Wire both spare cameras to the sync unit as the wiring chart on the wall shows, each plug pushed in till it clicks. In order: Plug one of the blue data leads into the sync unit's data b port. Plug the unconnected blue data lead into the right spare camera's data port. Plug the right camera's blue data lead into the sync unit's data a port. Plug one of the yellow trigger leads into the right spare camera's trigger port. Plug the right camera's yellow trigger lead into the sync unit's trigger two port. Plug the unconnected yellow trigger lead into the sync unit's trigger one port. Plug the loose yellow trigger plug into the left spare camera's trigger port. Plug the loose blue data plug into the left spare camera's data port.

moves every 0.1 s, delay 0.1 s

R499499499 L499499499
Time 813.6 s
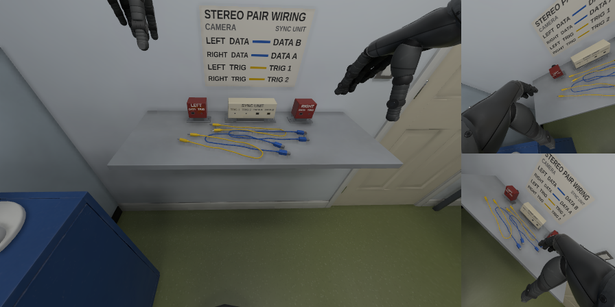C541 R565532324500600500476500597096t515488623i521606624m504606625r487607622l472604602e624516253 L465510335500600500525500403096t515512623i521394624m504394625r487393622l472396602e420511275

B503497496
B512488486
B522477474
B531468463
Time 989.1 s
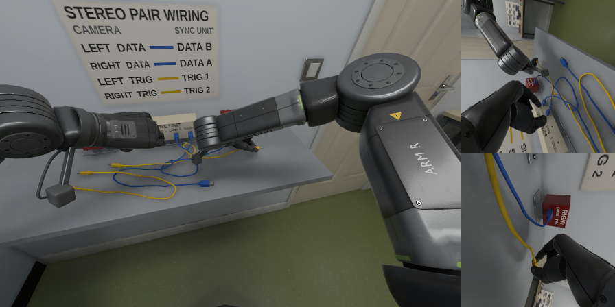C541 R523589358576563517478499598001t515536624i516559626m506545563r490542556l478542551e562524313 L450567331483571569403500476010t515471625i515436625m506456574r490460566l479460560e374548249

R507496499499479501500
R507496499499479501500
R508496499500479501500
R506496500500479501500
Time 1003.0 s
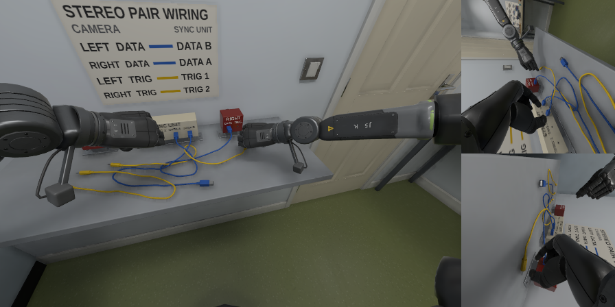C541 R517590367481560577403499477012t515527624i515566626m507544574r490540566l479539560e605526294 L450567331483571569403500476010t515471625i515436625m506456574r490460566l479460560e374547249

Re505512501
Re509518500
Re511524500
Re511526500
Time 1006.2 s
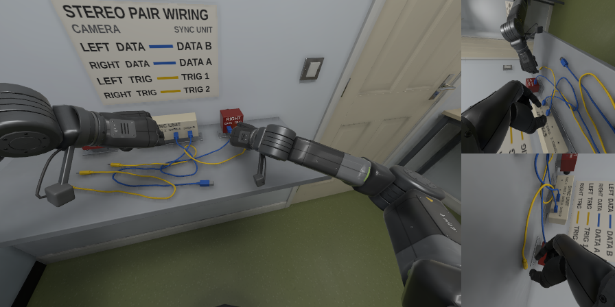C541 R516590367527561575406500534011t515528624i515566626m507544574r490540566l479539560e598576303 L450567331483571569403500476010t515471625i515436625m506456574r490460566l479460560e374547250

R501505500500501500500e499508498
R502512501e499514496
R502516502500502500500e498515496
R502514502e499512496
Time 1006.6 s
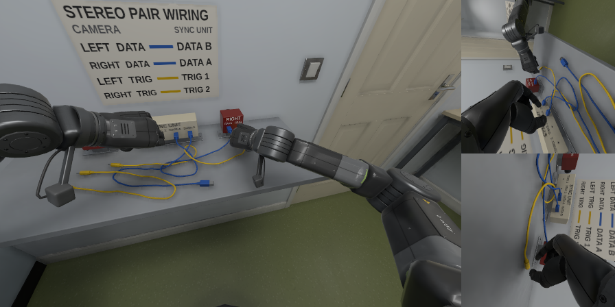C541 R516593367528561574406500535011t515528624i515566626m507544574r490540566l479539560e598580302 L450567331483571569403500476010t515471625i515436625m506456574r490460566l479460560e374548250

R501510501e499511496
R501507499501500500500e499510497
R500504498e499507498
Ri500499500
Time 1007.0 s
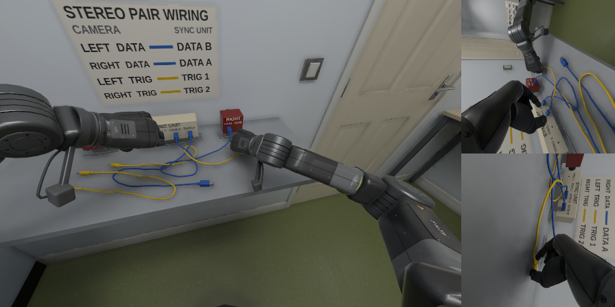C541 R517597368529560575407499537011t514529624i515566626m507544574r490540566l479539560e597584301 L450567331483571569403500476010t515471625i515436625m506456574r490460566l479460560e374548250

hold
Ri500499499
Rt502500500
Rt501505500i501494500
Ri500496500e499505499
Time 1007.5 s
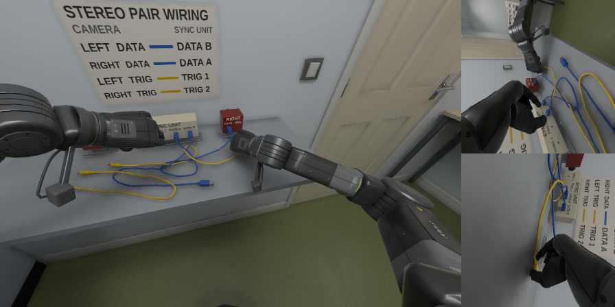C541 R517597368529560575407499536009t514530624i515565626m507544574r490540566l479539560e597584301 L450567331483571569403500476010t515471625i515436625m506456574r490460566l479460560e374548250

Rt501505500i501494500
Rt501505500i501492499
Rt501505500
R502503499t501505500i501491499
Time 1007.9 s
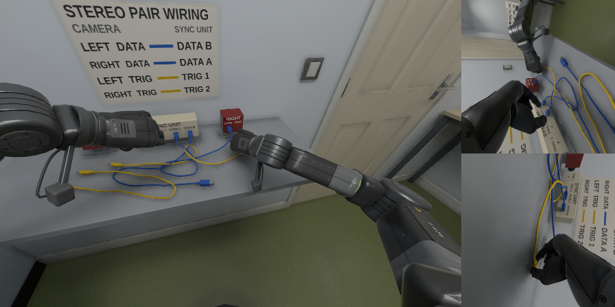C541 R517597368528560575407499536002t514535625i515561626m507544574r490540566l479539560e597585301 L450567331483571569403500476010t515471625i515436625m506456574r490460566l479460560e374547250

Rt500505500i501492500
Rt501504499i501493498
R502502500t502512495i503485494m500500498r500500498l500501498
R502501500t503520492i504478490m500500497r500500497l501500497e497505499
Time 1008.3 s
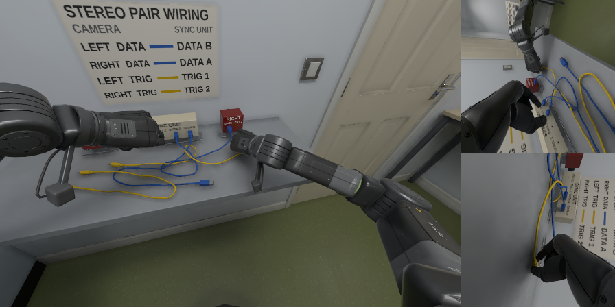C541 R517597368528560575407499536000t515537625i515560627m506544574r490540566l478539559e597585301 L450567331483571569403500476010t515471625i515436625m506456574r490460566l479460560e374547250

R501497501499498499500t503521491i505476489m500500497r500500497l501501497e497507498
R501493502499494500500i504477490m500500497r500500497l501501497e499507497
R500487504500489500500t502522491i504478491m500500497r500500497e504500497
R499484506500485500500t501515495i502485495m500500497r500500497l500500498
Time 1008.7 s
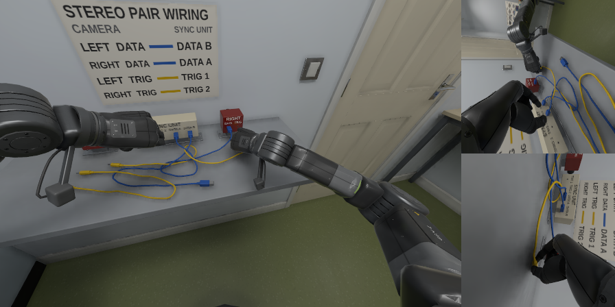C541 R516594369521560577404499527000t513538624i522558626m507544569r490540561l479540555e597587300 L450567331483571569403500476010t515471625i515436625m506456574r490460566l479460560e374547249

R498482508500482500500t502510497i496489496m500500497r500500497l500500498
R498482510500481500500t506510497i496488495m500500497l500500498
R498485510500481500500t507513496i501485495m500500497r500501497l500501498
R497487510500481500500t506516495i503484494m500500497l500501498
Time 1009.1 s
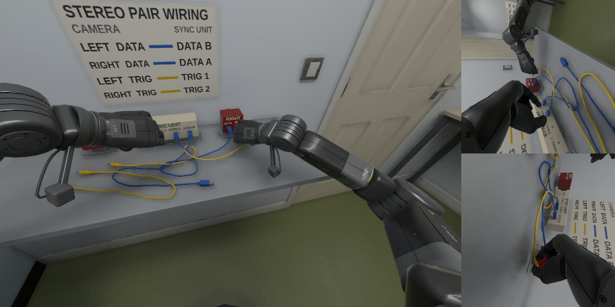C541 R514588374501560580400500502000t516536624i516558626m507544565r490541558l479541553e601581300 L450567331483571569403500476010t515471625i515436625m506456574r490460566l479460560e374547250

R498491509500481500500t503519493i503482493m500500497
R498494508500481500500t501521492i503480492m500501498r499501499l500501499
R499496507500483500500t501522491i504478491
R499497505500486501500t500519493i503481493r500501499
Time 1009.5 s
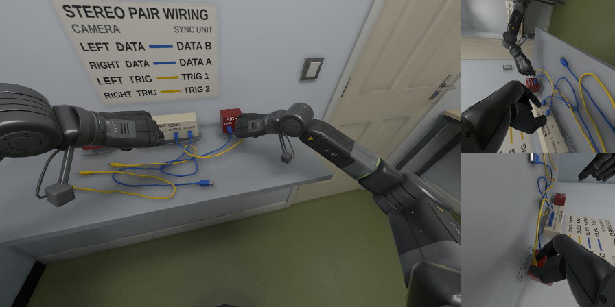C541 R513586377484561578402500480000t517537624i516558626m507545563r490542557l478542551e601578300 L450567331483571569403500476010t515471625i515436625m506456574r490460566l479460560e374547250

R499498503500491501500t499513496i502488496m500500499r500501499l500500499
R499499501t500510497i502490497
Ri502489496r500501499
Rt500511496
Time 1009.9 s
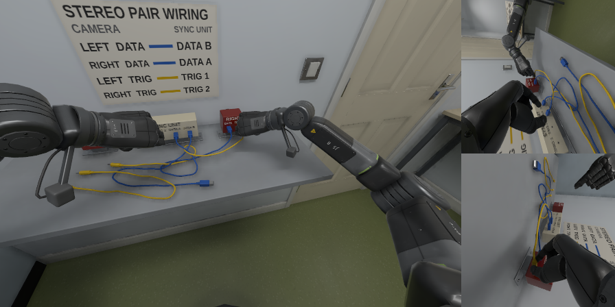C541 R512586378478561576404499472001t516536625i516559626m507545562r490543556l478542550e601578301 L450567331483571569403500476010t515471625i515436625m506456574r490460566l479460560e374547249

hold
hold
hold
R497497498
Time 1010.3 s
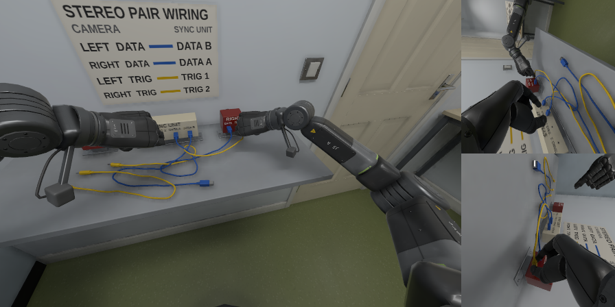C541 R512586378478561576404499473001t516536624i516559626m507545562r490543555l478542550e601578301 L450567331483571569403500476010t515471625i515436625m506456574r490460566l479460560e374547249

R496496498
R496497499
Re500497501
R500499499
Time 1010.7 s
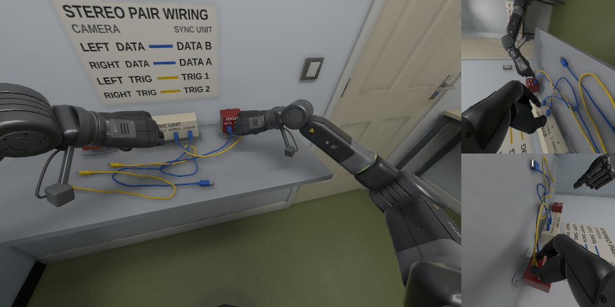C541 R511585378478561576404499472001t516536624i516559626m507545562r490543555l478542550e600578302 L450567331483571569403500476010t515471625i515436625m506456574r490460566l479460560e374547249

hold
R500498499501499500500t499511497
hold
R500499499
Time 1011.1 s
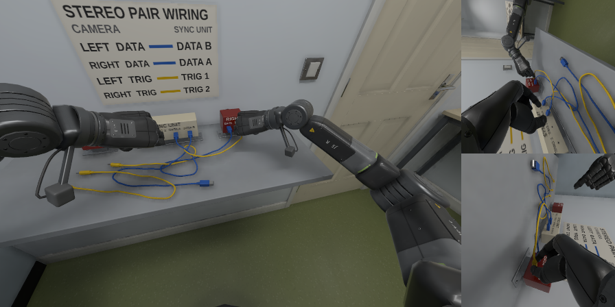C541 R511585378477560577404500472001t515536625i516559626m507545562r490543555l478542550e600577301 L450567331483571569403500476010t515471625i515436625m506456574r490460566l479460560e374547249

hold
hold
R500498501500499500500
R500498502500498500500
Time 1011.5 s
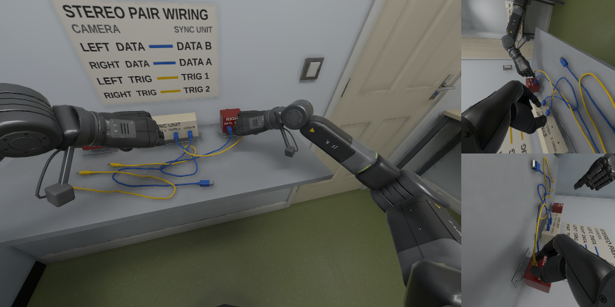C541 R511585378477560576404500471001t515536625i516559626m507545562r490543555l478542550e600577301 L450567331483571569403500476010t515471625i515436625m506456574r490460566l479460560e374547249

R500498502
R500499502
R499498501
R499498502t500512496i502488496
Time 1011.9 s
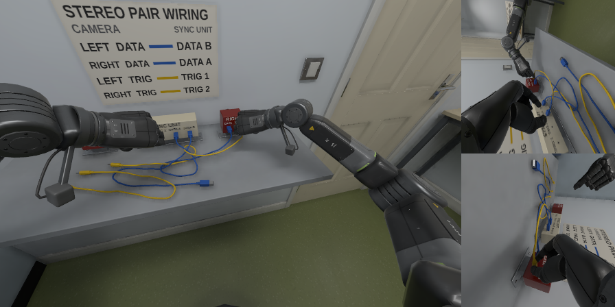C541 R511585379476560576405499470001t515536625i516559626m507545562r490543555l478542550e599577302 L450567331483571569403500476010t515471625i515436625m506456574r490460566l479460560e374547250

R499499503t500514495i502486495
R500500504t500516494i503484494
R500500504t500518493i503482493
R500500505t500520492i504480492
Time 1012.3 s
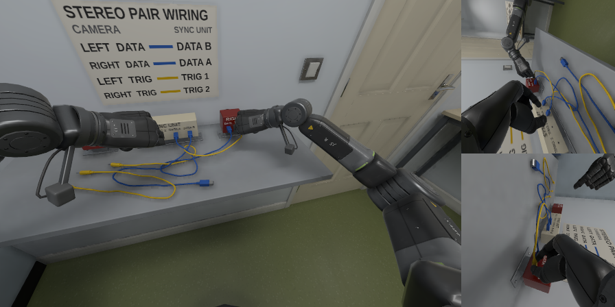C541 R511585380476560576405500470000t516537624i516559626m507545562r490543555l478542550e599577303 L450567331483571569403500476010t515471625i515436625m506456574r490460566l479460560e374547250

Rt500518493i503482493
Rt500519493i502479492
Rt500521492i500477490
hold
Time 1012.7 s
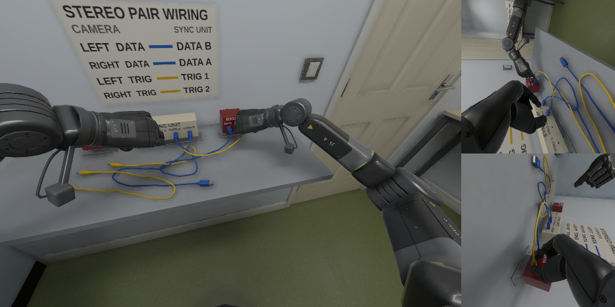C541 R511585380476560576405499470000t515538624i517559626m507545562r490543555l478542550e598577303 L450567331483571569403500476010t515471625i515436625m506456574r490460566l479460560e374547250

Rt501521492
hold
hold
R500503499500503500500t501512496i502487496
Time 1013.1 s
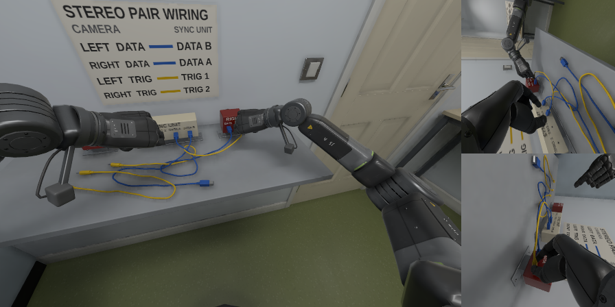C541 R511585380476560576405499470000t515537624i516559626m507545562r490543555l478542550e598578303 L450567331483571569403500476010t515471625i515436625m506456574r490460566l479460560e374547250

R500506499500506500500t500501500i500499500
R500505499t500499500i500501500
Rt500498500i500501500
Ri500501499
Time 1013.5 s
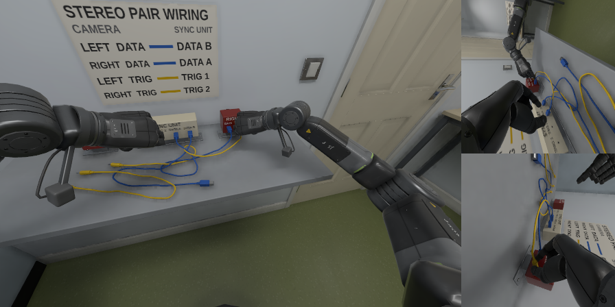C541 R511587380480560577403499475003t514535624i515561626m507545562r490543555l478542550e599578302 L450567331483571569403500476010t515471625i515436625m506456574r490460566l479460560e374547250

Rt501498500i500502500
Rt501495500i500504499m500500502r500499502l500499501
R500499498t500496500i499502500m500499507r500498506l501498505
Rt500497500i500501500m500499505r500499505l501498504
